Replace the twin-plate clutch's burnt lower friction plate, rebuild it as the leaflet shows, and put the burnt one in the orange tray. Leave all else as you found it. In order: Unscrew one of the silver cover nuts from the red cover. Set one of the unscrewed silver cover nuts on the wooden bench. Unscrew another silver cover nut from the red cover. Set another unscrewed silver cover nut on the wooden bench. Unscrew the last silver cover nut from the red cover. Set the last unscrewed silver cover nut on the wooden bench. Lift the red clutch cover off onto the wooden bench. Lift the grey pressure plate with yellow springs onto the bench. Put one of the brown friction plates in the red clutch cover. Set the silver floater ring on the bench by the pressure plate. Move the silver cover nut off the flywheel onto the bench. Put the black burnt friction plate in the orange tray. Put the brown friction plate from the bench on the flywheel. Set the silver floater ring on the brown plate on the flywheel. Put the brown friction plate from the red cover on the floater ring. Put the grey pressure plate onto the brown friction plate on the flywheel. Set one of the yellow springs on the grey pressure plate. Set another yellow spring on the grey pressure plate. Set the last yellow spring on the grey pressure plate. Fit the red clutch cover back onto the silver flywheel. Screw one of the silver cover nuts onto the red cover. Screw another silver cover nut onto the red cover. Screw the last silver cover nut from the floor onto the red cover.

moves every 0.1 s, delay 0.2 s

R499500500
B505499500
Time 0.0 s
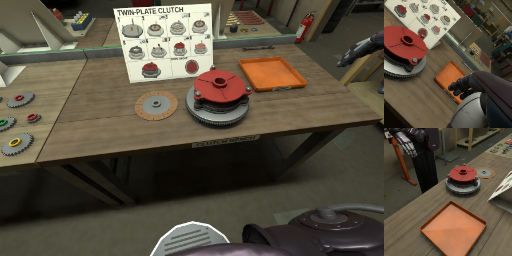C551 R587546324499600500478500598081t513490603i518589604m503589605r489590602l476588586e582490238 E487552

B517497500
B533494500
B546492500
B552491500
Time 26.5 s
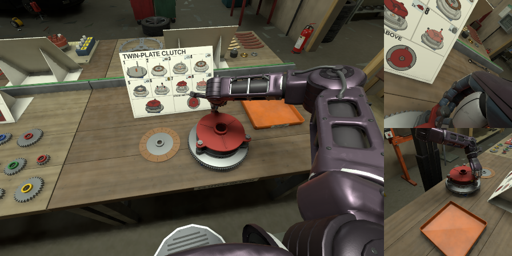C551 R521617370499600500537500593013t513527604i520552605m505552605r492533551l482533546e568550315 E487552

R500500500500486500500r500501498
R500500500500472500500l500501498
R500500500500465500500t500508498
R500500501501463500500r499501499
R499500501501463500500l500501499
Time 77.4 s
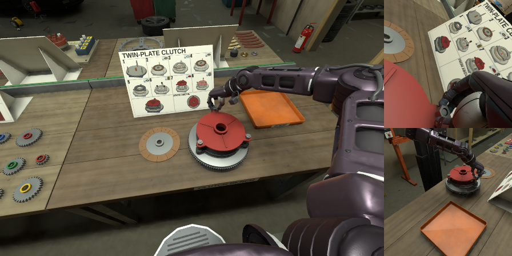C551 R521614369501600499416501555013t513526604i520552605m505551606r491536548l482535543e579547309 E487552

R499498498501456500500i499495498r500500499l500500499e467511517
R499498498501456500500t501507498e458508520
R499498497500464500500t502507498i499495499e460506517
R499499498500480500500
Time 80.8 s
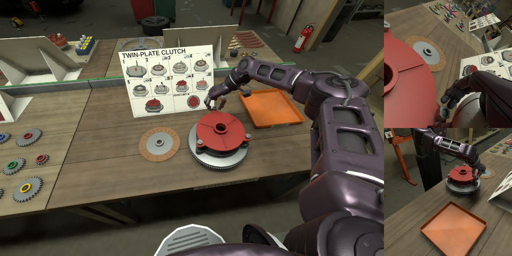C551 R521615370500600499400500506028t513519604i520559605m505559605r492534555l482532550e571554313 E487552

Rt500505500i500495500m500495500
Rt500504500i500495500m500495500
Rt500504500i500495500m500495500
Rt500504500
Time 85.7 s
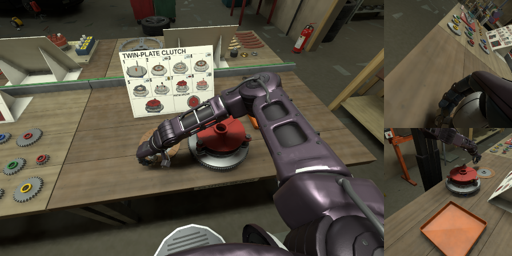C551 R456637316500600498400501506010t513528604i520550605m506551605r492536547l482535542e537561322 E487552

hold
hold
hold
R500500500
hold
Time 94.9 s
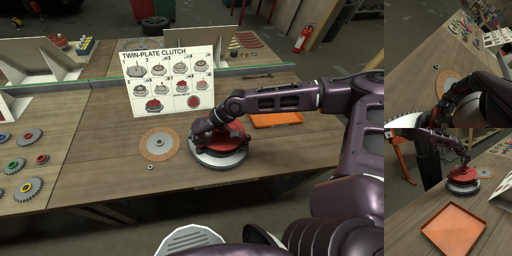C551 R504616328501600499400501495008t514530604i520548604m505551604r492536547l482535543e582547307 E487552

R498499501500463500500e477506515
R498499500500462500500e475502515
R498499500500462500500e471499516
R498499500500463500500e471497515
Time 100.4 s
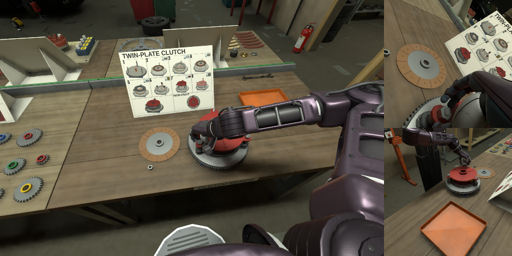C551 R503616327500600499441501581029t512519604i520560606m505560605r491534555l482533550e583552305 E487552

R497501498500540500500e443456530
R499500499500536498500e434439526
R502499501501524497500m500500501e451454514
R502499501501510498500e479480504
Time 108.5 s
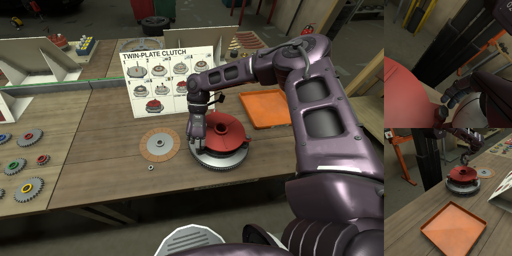C551 R504617328501600500476501403029t513519604i520560606m505560606r492534555l483533550e553539320 E487552

R500499499500549501500e549517481
R500499499500548500500
R499500499500548500500
R499499499501548500500e528495482
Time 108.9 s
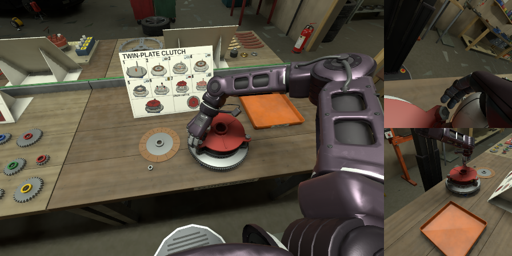C551 R504616328501600499425500434029t513519604i520560606m505560606r492534555l483533550e568544315 E487552

R499500499501547500500e523493484
R499499498500542501500e514487489
R499499498500535501500e508488493
R498499498499531501500e509502493
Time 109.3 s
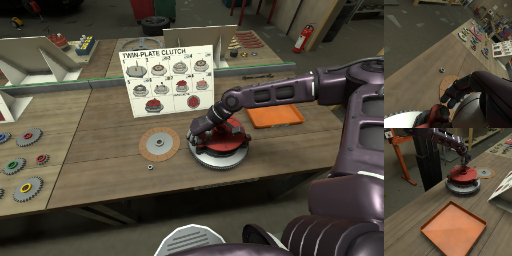C551 R504616328501600500400501495029t513519604i520560606m505560606r492534555l483533550e579541308 E487552

R498500497499533500500e514524491
R499500499500539500500e515537491
R500499502501545500500
R500500502501548500500e493522505
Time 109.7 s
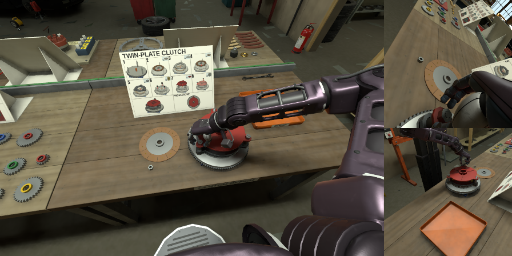C551 R503616327501600498408501540029t513519604i520560606m505560606r492534555l483533550e583543305 E487552

R498499501501548500500e482512514
R498499500501548500500e471505521
R498500499500546499500e460490527
R498501499500542499500
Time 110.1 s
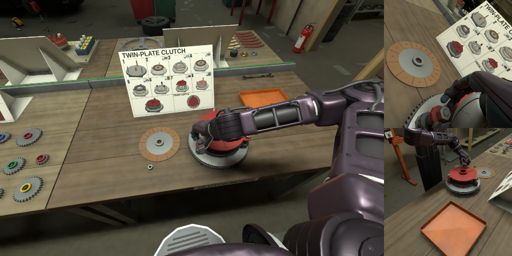C551 R503616328499600499453501588029t513519604i520560606m505560606r492534555l483533550e582552306 E487552

R498500500500538499500e433442527
R501500501501526498500e446450516
Re472473505
R502500500500503498500
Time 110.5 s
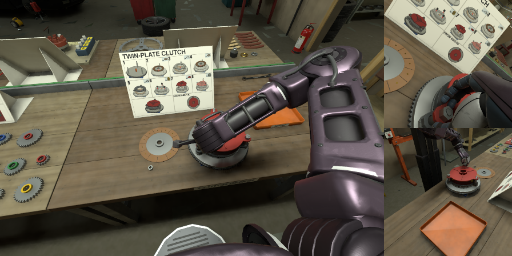C551 R503617327497600499507501600029t513519604i520560606m505560606r492534555l483533550e562542317 E487552

hold
hold
Rt500505500i500493500m500494500
hold
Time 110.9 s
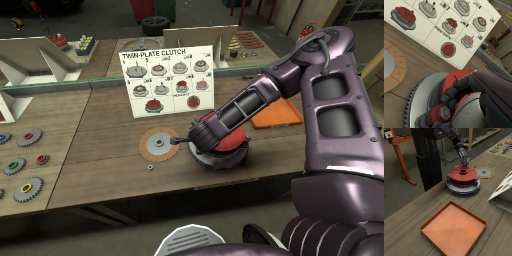C551 R504616328499600500513500599029t513519604i520560606m505560606r492534555l483533550e555535319 E487552

Rt500505500i499493499m500494499
Rt500504500i499495499m500494499
Rt500504500i500497500m500496500
Rt500504500i500501500m500501500
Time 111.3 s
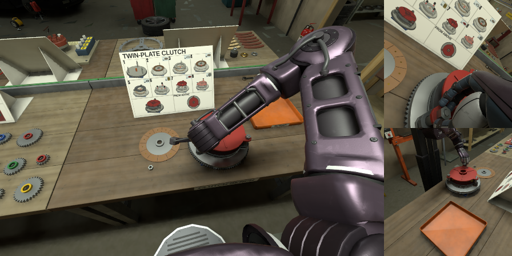C551 R504616328499600500513500599016t513524604i520552605m505553605r492534555l483533550e555535319 E487552

Rt500504499i500499499m500498499
Rt501508497i499496498m500495497r500500498l500500498
Rt501512496i499493498m500492497
Rt501511496r500500497l500500498
Rl500500498
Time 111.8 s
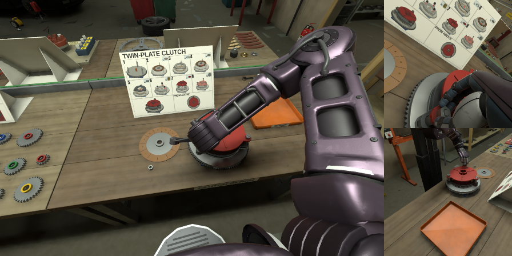C551 R504616328499600500513500599013t513527604i520551605m505553605r492534555l483533549e555535319 E487552

Rt501511497r500500498
Rr500500498l501500498
Rr500500498
hold
R500499499500499500500m499493497r500500498l500500498
R500499499500486500500
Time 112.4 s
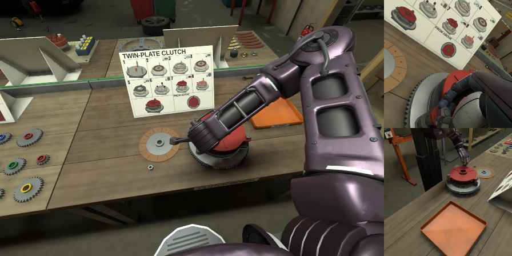C551 R504616328499600500513500599011t513527604i520549605m506552605r492534550l483533545e555535319 E487552

R500499499500470500500
R500499498500460500500t500512496r500501498l500501499e541502484
R500499499500456500500e549512479
R500499499500456500500e549518477
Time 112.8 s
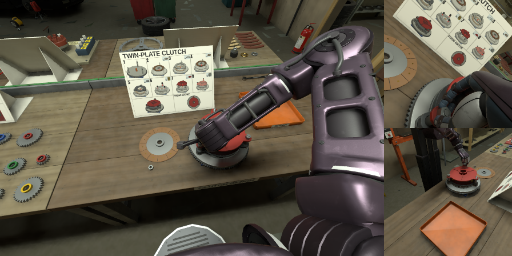C551 R504616328500600499478501598010t515528604i520549605m505551605r492534549l482533544e565535315 E487552

R500499500500455501500e542517477
R500499500500456501500t497511496r500501499l500501500e529510481
R500499499500456501500e517501487
R499499499500462501500e504492495
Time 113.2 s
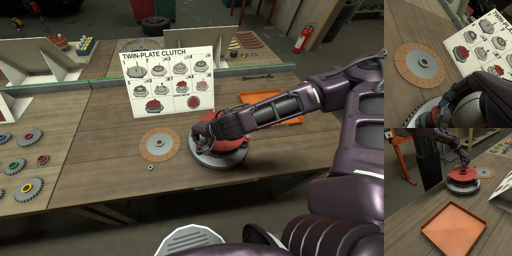C551 R504617328500600498431501572010t515528604i520549605m505551605r492535548l482534543e578540309 E487552

R498499500500470501500e492481503
R499499501500475501500e486477506
R499499502501476500500e492491504
R498499502501474500500e505517500
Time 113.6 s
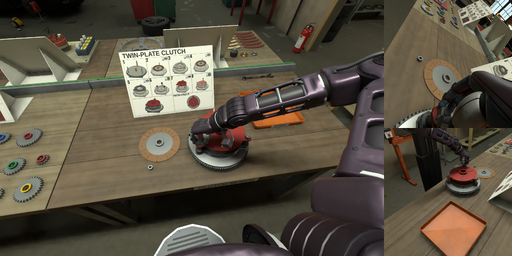C551 R504616327500600498405501530010t514528604i520549605m505551605r492535547l482535543e580537306 E487552

R498499501500471500500t496510496r499501500e510534499
R499499501500467501500
R499499500500462501500
R498499500500458500500
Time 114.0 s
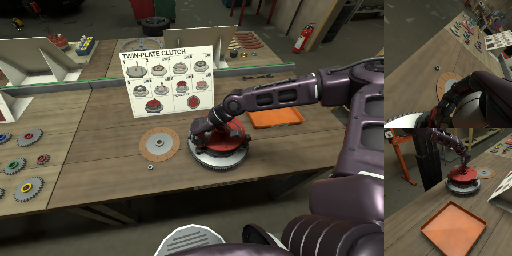C551 R504616328501600499401501486010t515528604i520549605m505551604r491536547l482535543e579544308 E487552

R498499501500456500500e476510516
R498499501500456500500e470505517
R498499500500456500500e468501517
R497499500500456499500e465499516
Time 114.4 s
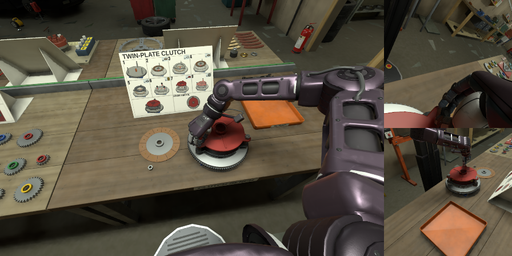C551 R504617328500600500422500438010t514528604i520549604m505551604r491536547l482535543e574549312 E487552

R497499500500456499500
R497499499500456499500
R497499499500456500500t495511496i499497499m500495498e453468511
R498498499500462499500e452461508
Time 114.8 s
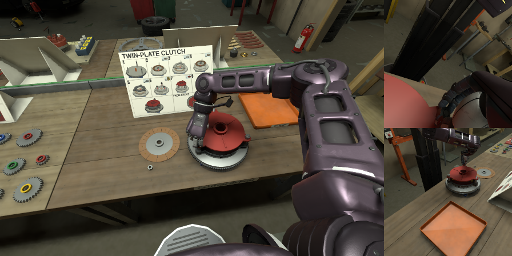C551 R504616328500600500472500404010t514527604i520549604m505551604r491536547l482535543e561548318 E487552

R498498500501478499500e471475503
hold
hold
hold
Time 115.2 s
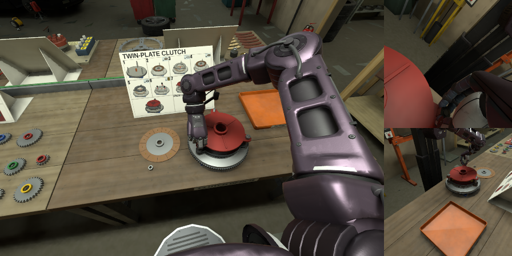C551 R504616328500600500514500401010t513528603i520549605m505551605r491536547l482535543e546538322 E487552

Rt497508498i500497499
Rt499503499i500499499m500498499
Rt500499500i500501500m500501500
Rt500497500i500503500m500503500
R498499498t500496500i500505500m500504500
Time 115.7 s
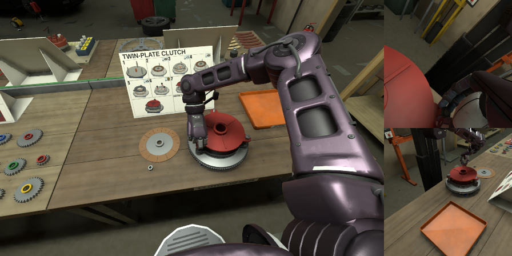C551 R504616328500600500515500401011t513527604i520549605m505552605r491536547l482535543e545538322 E487552

Rt500493500i500509500m500507500r500498502l500499501
Ri499509500r500498503l500498504
Ri500505500m500503500r500499505l500499503
Rr500500504
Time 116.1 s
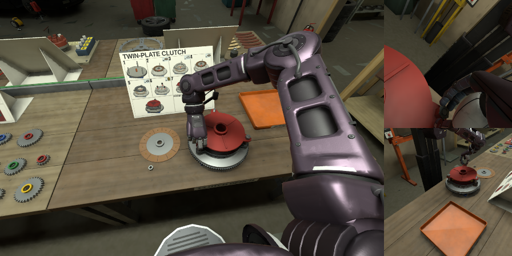C551 R504616328500600500515500401024t513521604i520557605m505558605r491535548l482534544e545538322 E487552

Rl500500501
Rt500499501i500499501r500500502l500500501
Rl500500501
Rr500500502l500500501
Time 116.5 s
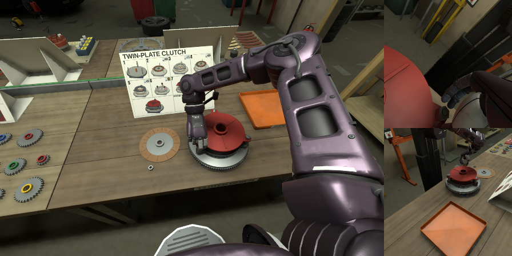C551 R504616328501600500515500401029t513518604i520560605m505560605r491534553l481533547e545538322 E487552

Rl500500501
R499500499500507500500l501500501
R499500499500524500500r500500501l501500501
R499500499500540500500
R500499499500547500500l500500501e542509490
R499499498500549500500e547517487
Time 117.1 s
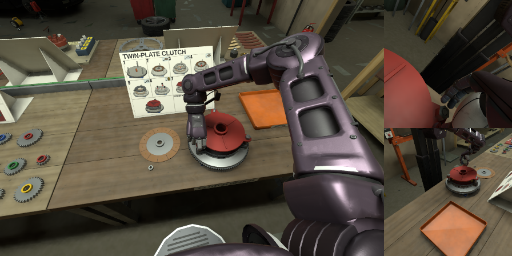C551 R504616328501600500493500400029t513518605i520560606m505560605r491534555l482533549e552539321 E487552

R499499498500548500500e549519483
R499499499500548501500
R499499499500548501500
R499499499500549500500
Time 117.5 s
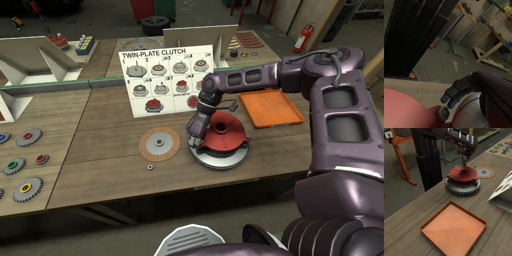C551 R504616328501600500438501422029t513518605i520560606m505560605r491534555l482533549e565543316 E487552

R500500499501548500500e527493482
R500499499501545500500e518489486
R499499498500538501500e507482492
R498499498500532501500e503485495
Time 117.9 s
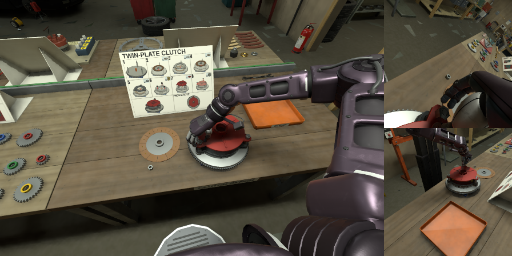C551 R504616328501600499402501479029t513518605i520560606m505560605r491534555l482533549e578542309 E487552

R498499498499529500500e509505494
R498500498499533500500e517530491
R500500500500540500500e516541491
R501499501501545500500
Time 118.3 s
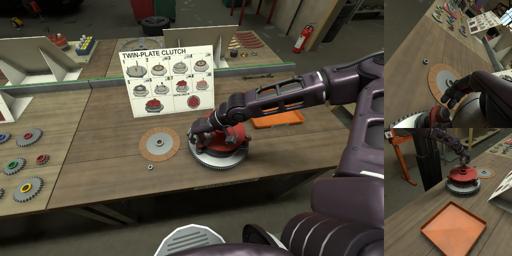C551 R504616327500600499404501526029t513518605i520560606m505560605r491534555l482533549e581538306 E487552

R500499502501548500500
R498499501501548500500e479511516
R497500500501549500500e467502524
R496500499500545499500
